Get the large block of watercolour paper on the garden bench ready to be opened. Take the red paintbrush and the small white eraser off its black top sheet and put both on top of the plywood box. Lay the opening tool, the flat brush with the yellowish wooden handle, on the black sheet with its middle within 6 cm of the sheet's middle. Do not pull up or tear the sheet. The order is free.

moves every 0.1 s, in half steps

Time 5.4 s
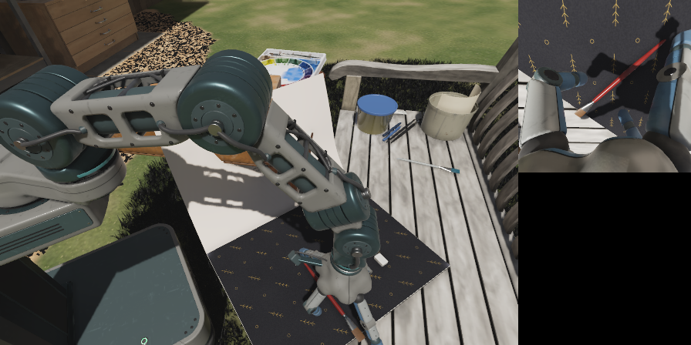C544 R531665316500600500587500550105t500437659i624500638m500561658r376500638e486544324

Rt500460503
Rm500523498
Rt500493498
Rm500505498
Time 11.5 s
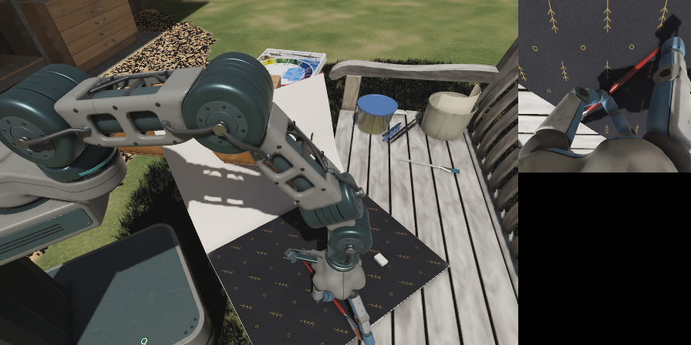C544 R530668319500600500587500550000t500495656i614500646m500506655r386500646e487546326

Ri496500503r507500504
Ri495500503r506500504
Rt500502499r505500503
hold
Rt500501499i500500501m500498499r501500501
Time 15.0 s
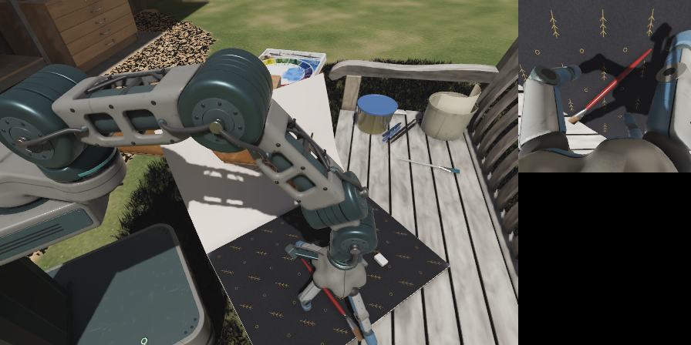C544 R529665321498600504587500549109t500437658i624500639m500565658r376500638e486544325

Rt500511500m500489500
Rt500511500m500489500
Rt500512500m500489500
Rt500512491m500488499
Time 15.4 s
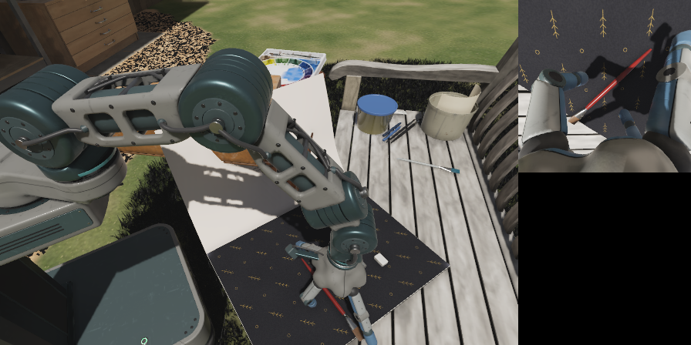C544 R529665321498600504587500549081t500452658i624500639m500552658r376500638e486544325

Rt500513480m500488490
Rt500513472m500488481
Rt500511479m500487472
Rt500510489m500488478
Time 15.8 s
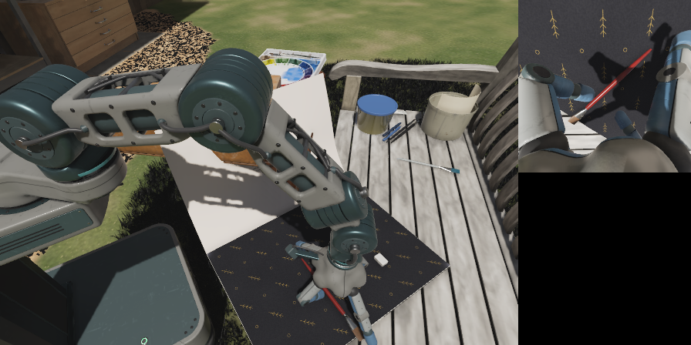C544 R529665321498600504587500549047t500469629i624500639m500535636r376500638e486544325

Rt500510497m500489487
Rt500505499m500490495
Rt500505500m500494499
Rt500504500m500495499
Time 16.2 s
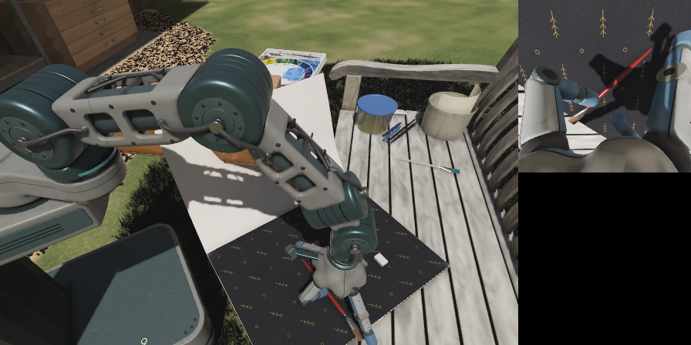C544 R529665321498600504587500549029t500477627i624500639m500525628r376500638e486544325

Rt500501500
Rt500502498i499500500m500496497r501500501
Rt500501500i501500499m500497500r500500499
Rt500502499i499500501m500498499r501500500
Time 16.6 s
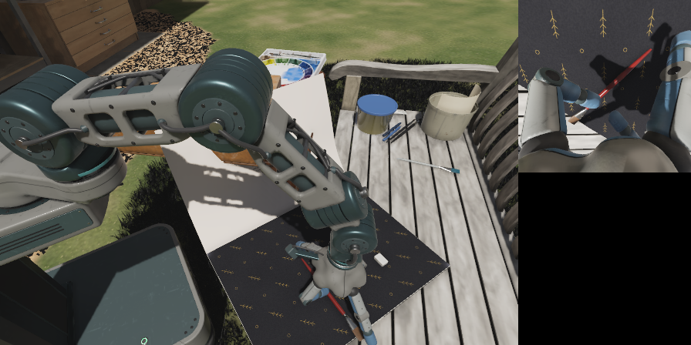C544 R529665321498600504587500549023t500479627i624500638m500521626r377500639e486544325

Rt500504498i495500504m500495497r505500504
Rt500501500i499500500m500499500r499500500
Rt500499502i502500498m500501502
Rm500502503
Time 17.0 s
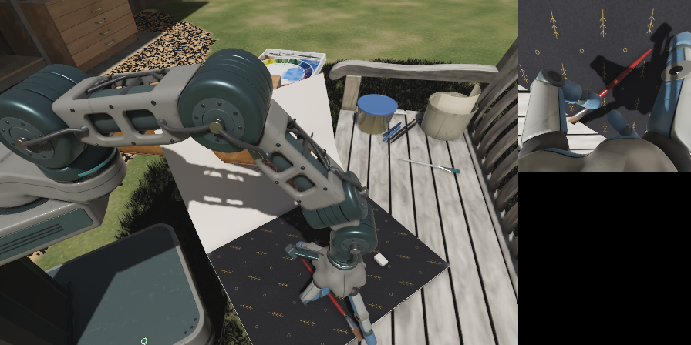C544 R529665321498600504587500549020t500480627i623500639m500520626r377500639e486544325

Rr499500499
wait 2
R502502498
R502506496500504500500
R502508494500508500500
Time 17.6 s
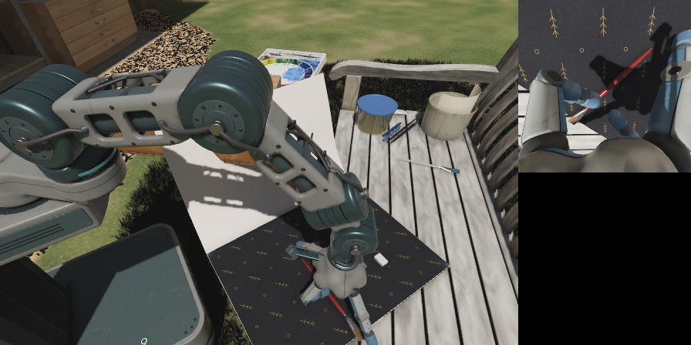C544 R529666320498600504588500548021t500480628i624500638m500520628r376500638e486545325

R504508494500510500500
R504508494500508500500
R502510494500508500500
R502510494500508500500
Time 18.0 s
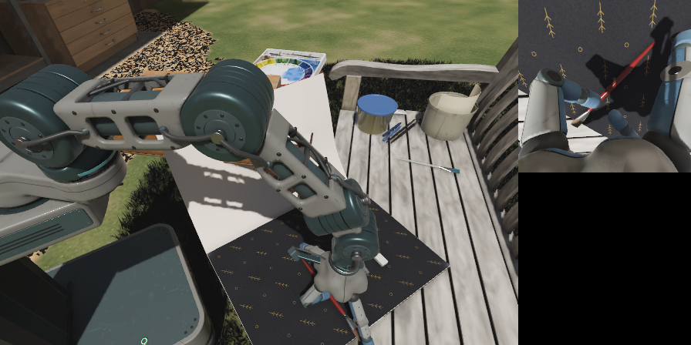C544 R530668319498600504591500542021t500480628i624500638m500520628r376500638e486547324

R502510496500508500500
R502510496500506500500
R502510498
R500512498
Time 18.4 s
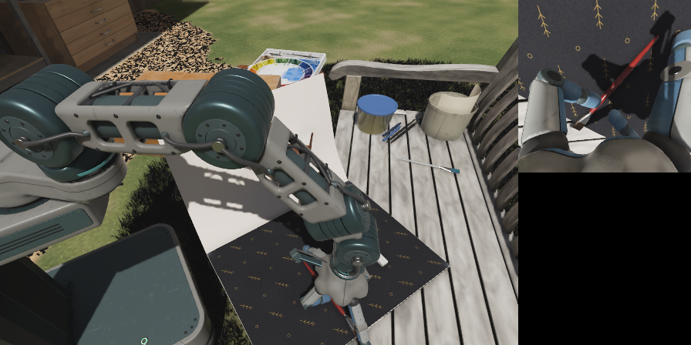C544 R530670318498600505592500538021t500480628i624500638m500520628r376500638e486550323

R500512500
R500510500
R500508502
R500508500
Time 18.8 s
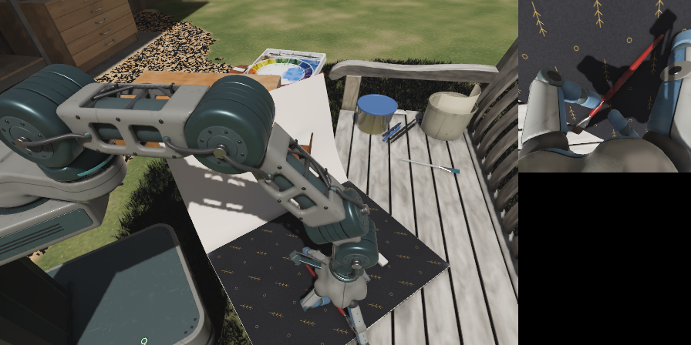C544 R530672318498600505592500538021t500480628i624500638m500520628r376500638e486552323

R500506500
R500506500
R500504500
R500504500
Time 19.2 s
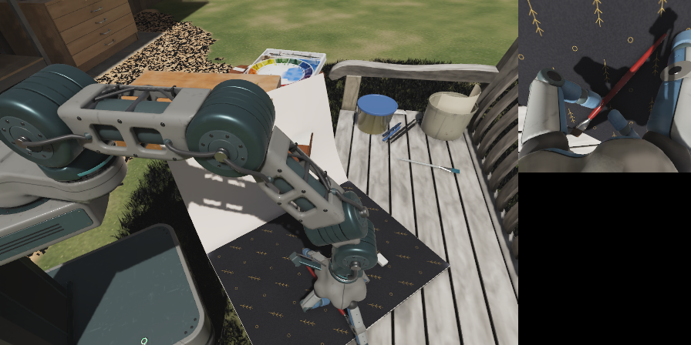C544 R530674318498600505592500538021t500480628i624500638m500520628r376500638e486553323

R500504500
R500506500
R500506500
R500506500
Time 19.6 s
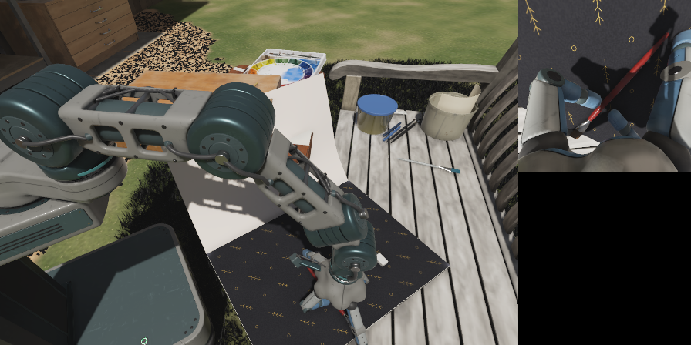C544 R530675318498600505592500538021t500480628i624500638m500520628r376500638e486554323

R500504500
R500504500
R500504500
R500504500
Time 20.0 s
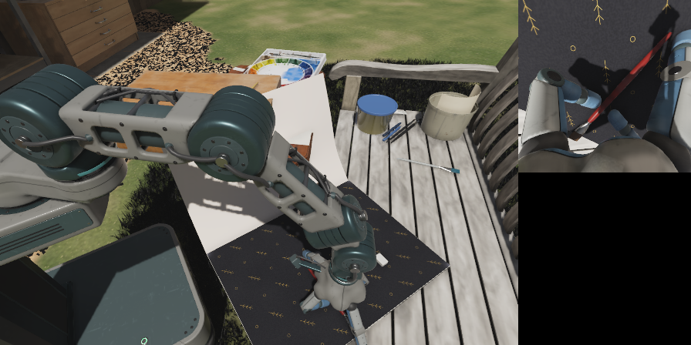C544 R530676318498600505592500538021t500480628i624500638m500520628r376500638e486555323

R500504500
R500506500
R500500500
Ri499500501
